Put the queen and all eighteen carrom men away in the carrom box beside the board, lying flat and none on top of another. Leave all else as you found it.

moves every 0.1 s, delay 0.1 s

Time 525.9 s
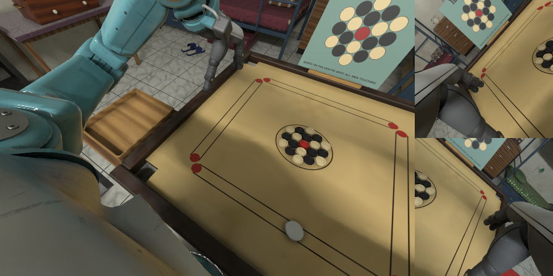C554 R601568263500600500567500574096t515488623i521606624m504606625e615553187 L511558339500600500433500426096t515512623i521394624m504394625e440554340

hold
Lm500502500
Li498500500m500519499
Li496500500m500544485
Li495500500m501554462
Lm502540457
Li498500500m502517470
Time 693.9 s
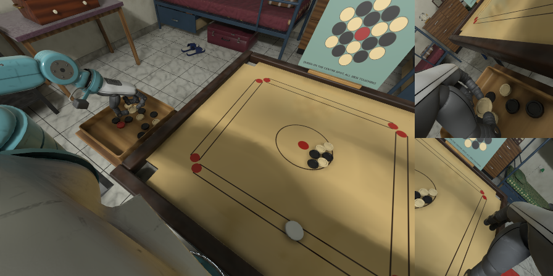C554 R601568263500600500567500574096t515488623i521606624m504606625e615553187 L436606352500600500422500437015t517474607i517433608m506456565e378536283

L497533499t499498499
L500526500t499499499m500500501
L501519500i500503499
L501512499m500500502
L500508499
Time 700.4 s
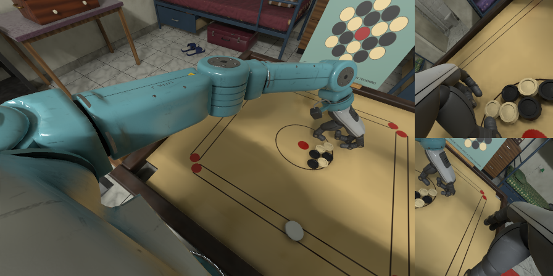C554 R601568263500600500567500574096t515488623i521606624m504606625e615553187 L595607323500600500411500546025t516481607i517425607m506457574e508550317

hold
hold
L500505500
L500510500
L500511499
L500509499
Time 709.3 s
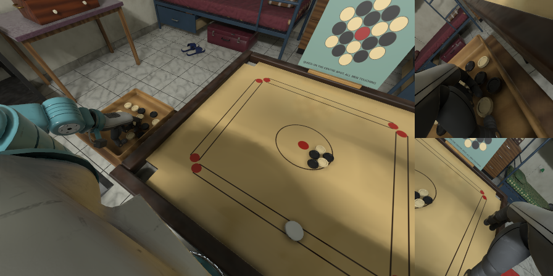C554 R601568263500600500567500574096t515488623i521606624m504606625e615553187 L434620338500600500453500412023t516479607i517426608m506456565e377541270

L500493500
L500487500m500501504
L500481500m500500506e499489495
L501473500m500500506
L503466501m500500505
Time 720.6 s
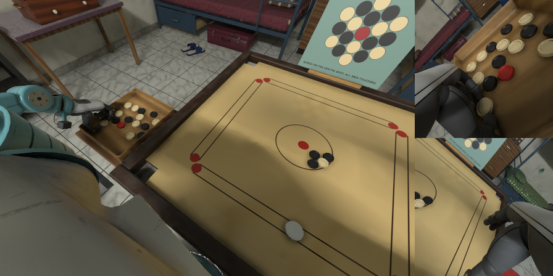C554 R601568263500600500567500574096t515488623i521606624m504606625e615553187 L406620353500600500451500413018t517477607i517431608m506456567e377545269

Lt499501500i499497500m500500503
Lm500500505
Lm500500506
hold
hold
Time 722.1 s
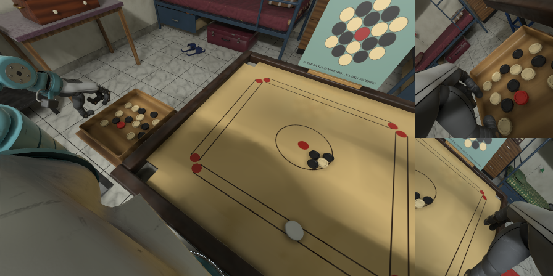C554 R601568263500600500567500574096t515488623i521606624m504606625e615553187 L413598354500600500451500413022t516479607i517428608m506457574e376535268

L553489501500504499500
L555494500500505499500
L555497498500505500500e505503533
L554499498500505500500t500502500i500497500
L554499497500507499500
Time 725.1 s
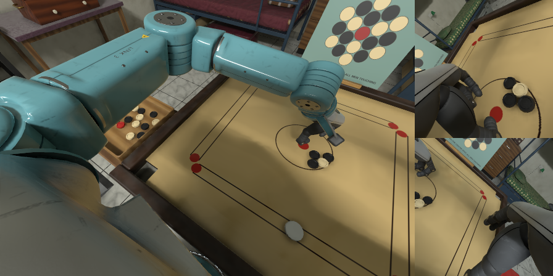C554 R601568263500600500567500574096t515488623i521606624m504606625e615553187 L578598317500600500408500461025t516481607i516425608m506457574e488542334

L509524497
L503520499
L500516500
L499514500500501500500
L500511500
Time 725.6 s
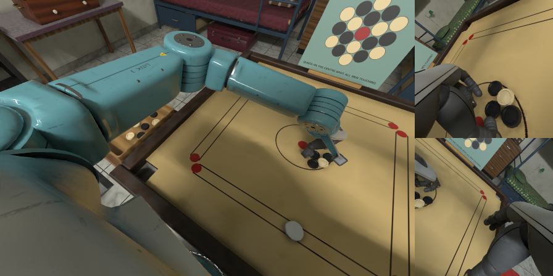C554 R601568263500600500567500574096t515488623i521606624m504606625e615553187 L581608315500600500408500461025t516481607i516425608m506457574e491548331

L500508499e501501499
L500505499
L501503499
hold
L500501500
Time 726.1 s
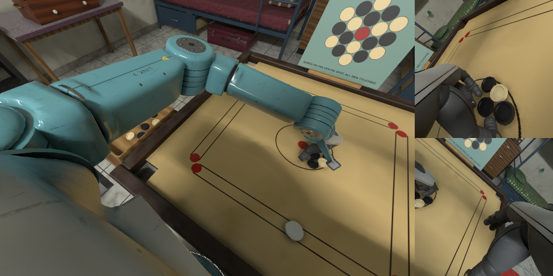C554 R601568263500600500567500574096t515488623i521606624m504606625e615553187 L581612315500600500408500461025t516481607i517425608m506457574e491549331

Lt500497500i500503500
Lt500495500i500505500
hold
Li501505500
Li500505500
Lt501498500i501505500
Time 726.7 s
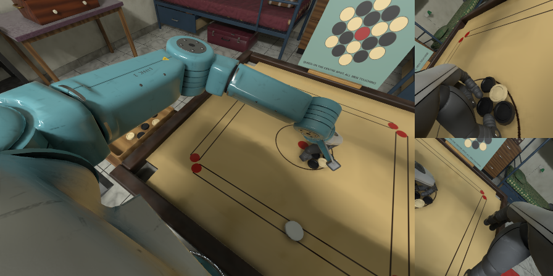C554 R601568263500600500567500574096t515488623i521606624m504606625e615553187 L581612315500600500408500461017t516476607i517431607m506457574e491549331

Lt501500500i500500501
Lt500500499i500501499m500500499
Lt500498499i500502499m500500497
hold
Lt500497499i501504499m500500497
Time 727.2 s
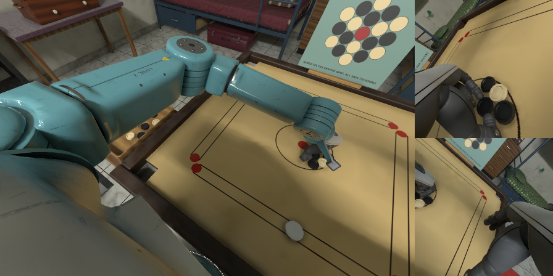C554 R601568263500600500567500574096t515488623i521606624m504606625e615553187 L581612315500600500408500461016t517476606i517433607m506457572e491549331

Lt500497499m500500497
L500498500m500500497
L500495500m500500497
L500492500m500500497
L500491500
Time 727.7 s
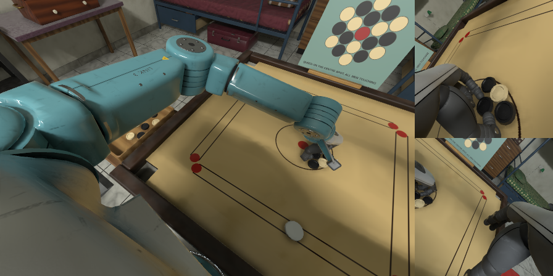C554 R601568263500600500567500574096t515488623i521606624m504606625e615553187 L581610315500600500408500461015t517474606i518433607m506456567e491548331

L500489500m500499498
L500486500
L497482501
L491477502
L481477505
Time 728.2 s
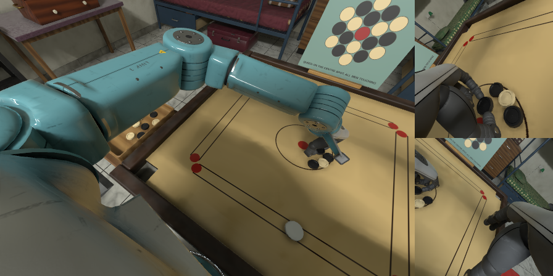C554 R601568263500600500567500574096t515488623i521606624m504606625e615553187 L580603315500600500408500461015t517474606i518433608m506455565e489544333

L470480508e472485515
L459485510
L452488511
L448493512499501501500
L446496512499502501500e445494512
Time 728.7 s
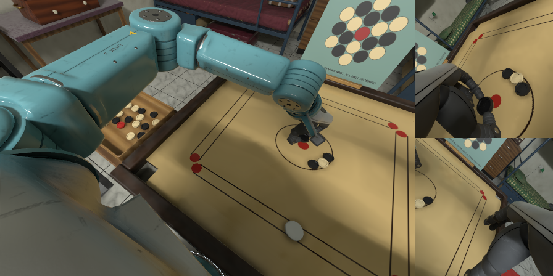C554 R601568263500600500567500574096t515488623i521606624m504606625e615553187 L561594320501600500408501462015t517474606i518433608m506455565e468539341

L445498512500503501500
L446499512500504501500
L446499512500504500500
L446500511499505500500
L445500511499505501500
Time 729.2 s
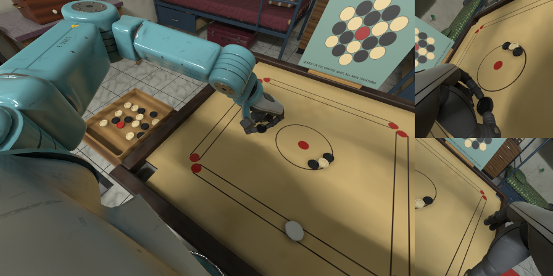C554 R601568263500600500567500574096t515488623i521606624m504606625e615553187 L532593326501600501406501467015t517474606i518433608m506455565e436538341

L445500511500506501500
L445500511500506501500
L446500511500506501500
L446501511500507501500
L446501510499507501500
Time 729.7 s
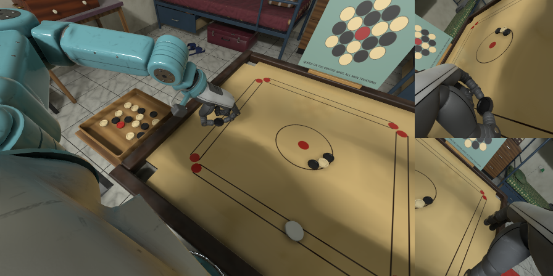C554 R601568263500600500567500574096t515488623i521606624m504606625e615553187 L503592331500600501403501478015t517474606i518433608m506455565e405537326

L446500510499507500500
L446500510500507500500e462501456
L446501510500507501500
L446502509500507501500
L445502510500506501500e479504461
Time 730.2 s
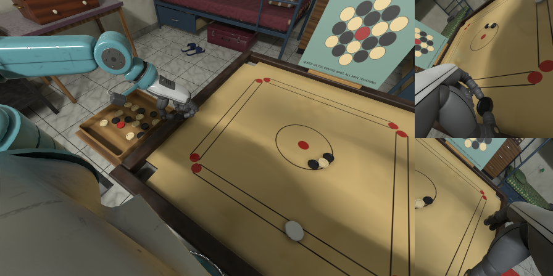C554 R601568263500600500567500574096t515488623i521606624m504606625e615553187 L475593337501600500401501490015t517474606i518433608m506455565e386537303

L445500510500506501500
L445500509500506501500
L445502509500506501500e491506473
L445503509500505501500
L445504508500504501500
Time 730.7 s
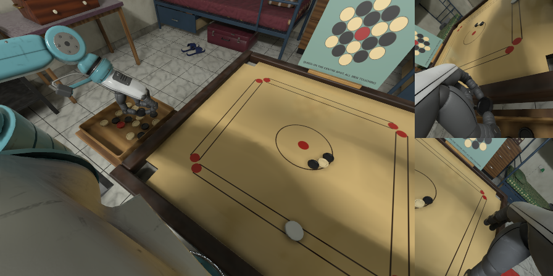C554 R601568263500600500567500574096t515488623i521606624m504606625e615553187 L445593341501600500400501500015t517474606i518433608m506455565e379540286

L446504508500503501500
L446507508500502501500
L449515508500502501500e499506496
L454525507
L466534505
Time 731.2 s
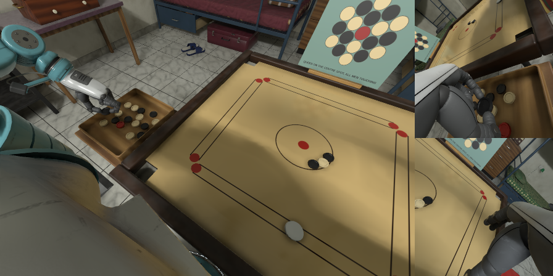C554 R601568263500600500567500574096t515488623i521606624m504606625e615553187 L418599345501600500400501504015t517474606i518433608m506455565e378543282

L482539503
L494536502
L498530501
L500523500
L500516500
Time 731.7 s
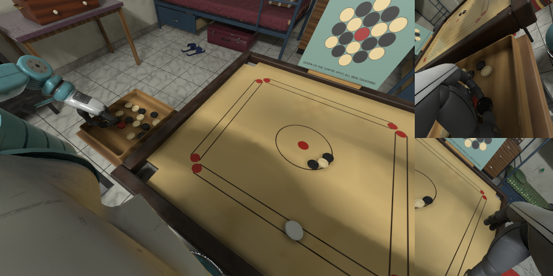C554 R601569263500600500567500574096t515488623i521606624m504606625e615553187 L411617347500600500400500505015t517474606i518433608m506455565e380547285

L500510500t499499500
L500506500t499500500m500500501
L500503500m500500502
hold
Li500503499m500501502
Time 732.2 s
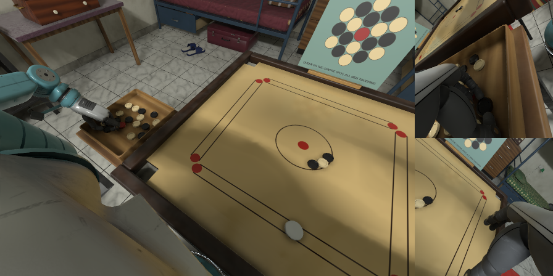C554 R601569263500600500567500574096t515488623i521606624m504606625e615553187 L411621347500600500400500505015t517475607i518433607m506455566e380548286

hold
hold
Li501502500
Lt500499500i501500500m500499499
Lt500501500i500499500
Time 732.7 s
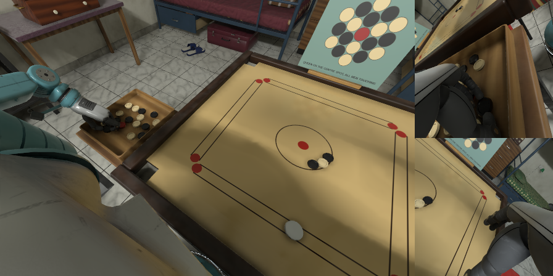C554 R601569263500600500567500574096t515488623i521606624m504606625e615553187 L411621347500600500400500505015t517475607i518433608m506456568e380548286

Lt500502500i500498500
Lt499503500i499498500
Lt499504500i499497500
Li499497500
Lt500501500i500497500
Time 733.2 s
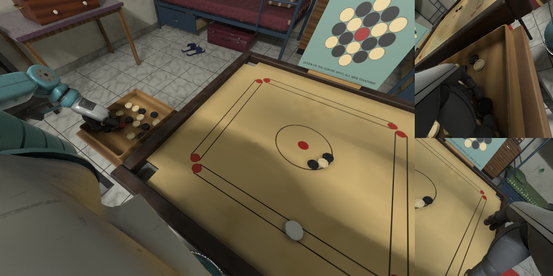C554 R601569263500600500567500574096t515488623i521606624m504606625e615553187 L411621347500600500400500505022t516479607i517429608m506455567e380548286

hold
hold
L500497500
L500493500
L500486500m500501503
L500479500m500501505
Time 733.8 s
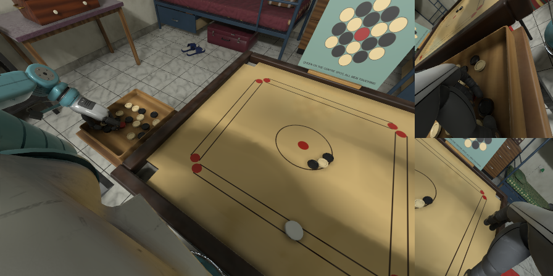C554 R601569263500600500567500574096t515488623i521606624m504606625e615553187 L411619346500600500400500505022t516479607i517428608m506456567e380547285

L501471500m500500505e498495493
L504465500i499500500m500500504
L516462502
L529463504499499500500m500500502
L542472505499497500500
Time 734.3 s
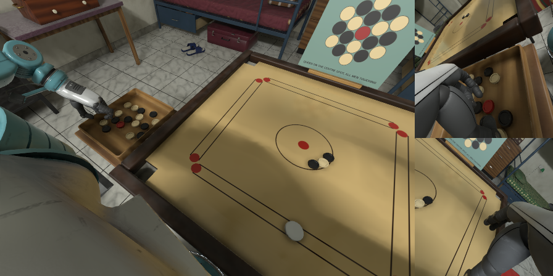C554 R601568263500600500567500574096t515488623i521606624m504606625e615553187 L415601347500600500400500504022t516479607i517428608m506456573e379542284

L551482505500495500500
L555490504500493499500
L555494503500491499500t500502500i500497500e505499517
L556496502500489499500
L557497502500488499500i500498500
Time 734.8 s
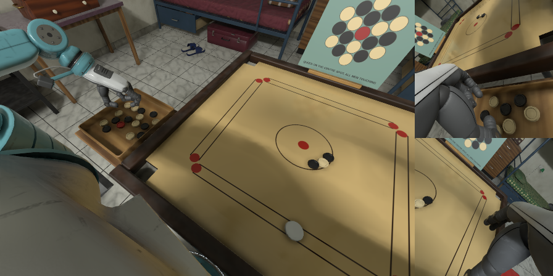C554 R601568263500600500567500574096t515488623i521606624m504606625e615553187 L442594349499600500400499492024t516480607i516426608m506456574e381539292

L557499500500486499500
L556500498501484500500
L556500496501483500500
L556499495501483499500
L556500493500482499500
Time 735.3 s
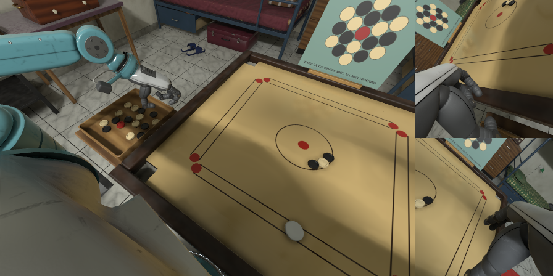C554 R601568263500600500567500574096t515488623i521606624m504606625e615553187 L472593348499600500406499466025t516481607i517425608m506456574e389536308

L556500491500481499500
L556500490501481499500
L555499489501480499500
L555499488500480499500e560501544
L555499485500481499500
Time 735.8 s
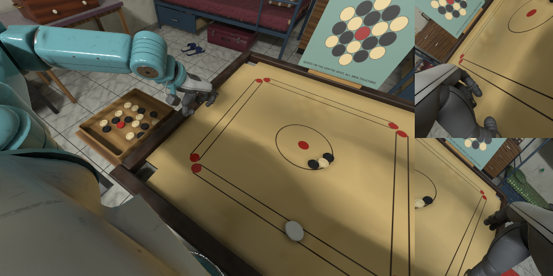C554 R601568263500600500567500574096t515488623i521606624m504606625e615553187 L501593343500600500423500436025t516481607i517425608m506456574e413537332

L554499484501482500500
L553500481500483500500
L552500480500485499500
L552500479500486499500e576501505
L551501477500487500500
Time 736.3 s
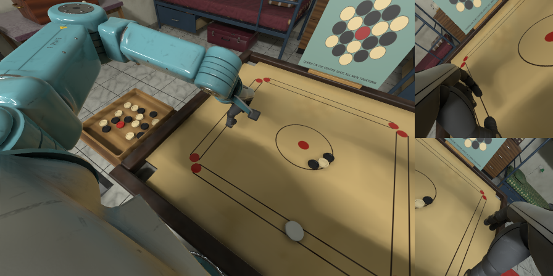C554 R601568263500600500567500574096t515488623i521606624m504606625e615553187 L529593333500600500446500416025t516481607i517425608m506456574e453538343

L550501475500489500500
L549502474500491500500e565503485
L549501474501493500500
L549502472501496500500
L547505471500498499500
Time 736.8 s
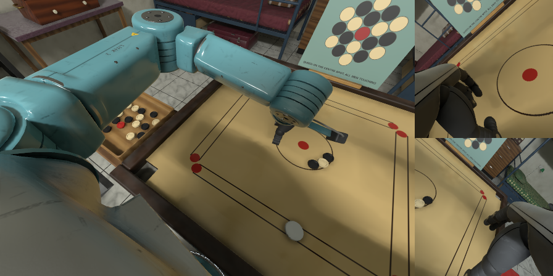C554 R601568263500600500567500574096t515488623i521606624m504606625e615553187 L556594320499600500462500408025t516481607i517425608m506456574e487541334

L544508472e544504473
L540511475
L530518481
L519524487
L509524494
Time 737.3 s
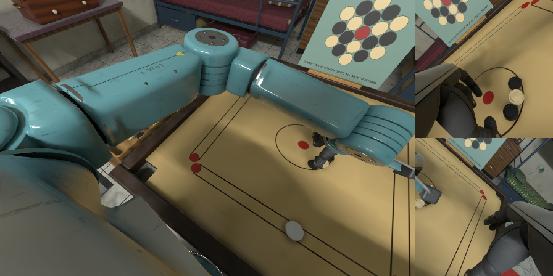C554 R601568263500600500567500574096t515488623i521606624m504606625e615553187 L576600308500600500463500407025t516481607i517425608m506456574e504545321

L503520498
L500517500
L500514500
L500511500
L499508500
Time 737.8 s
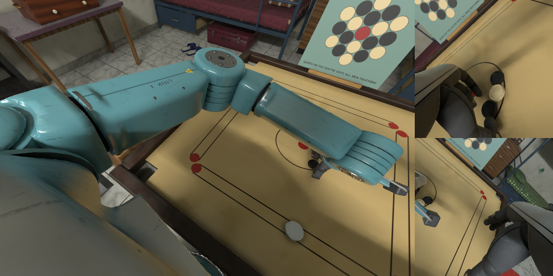C554 R601568263500600500567500574096t515488623i521606624m504606625e615553187 L577609306500600500462500407025t516481607i517425608m506456574e505550320

L500505500
L500504501e501498499
hold
L500501500
hold
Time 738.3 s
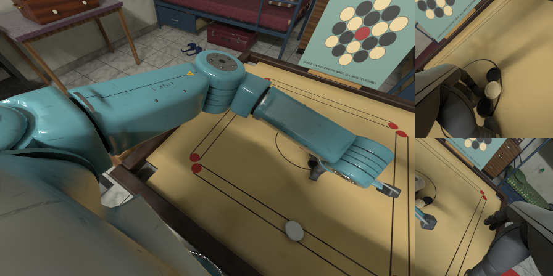C554 R601568263500600500567500574096t515488623i521606624m504606625e615553187 L577612307500600500462500407025t516481607i517425607m506456574e505550320

Lt501497499i500503500
Lt501495499i500505500
hold
Lt500498500i501505500
Li501504500
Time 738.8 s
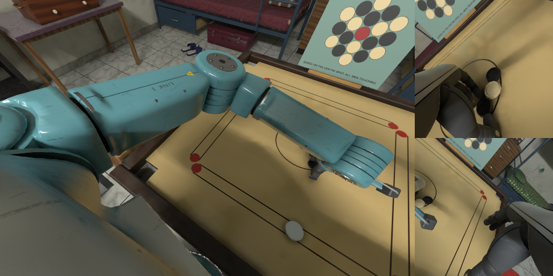C554 R601568263500600500567500574096t515488623i521606624m504606625e615553187 L577612307500600500462500407018t517477606i517431607m506456574e505550320

Lt500498501i500504501
Lt500497500i500504500
Lt500501500i499500500
L500499500t500499499i500502499m500500499
L500495500t500497499m500500497
